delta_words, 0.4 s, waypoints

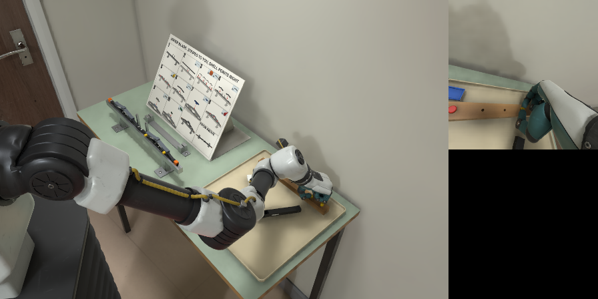R 266 895 740, 1 100 0, 98 -1 21, 0, tips 18 35 106, 19 55 107, 7 43 71, -10 40 63, -20 37 58. Base. Camera 916, 0 68 73, 100 0 0

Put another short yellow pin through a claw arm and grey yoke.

R up 2 tipnear 1 ccw 1 open 1t500501499i500498499m500500500r500500500l500500500 B500500499
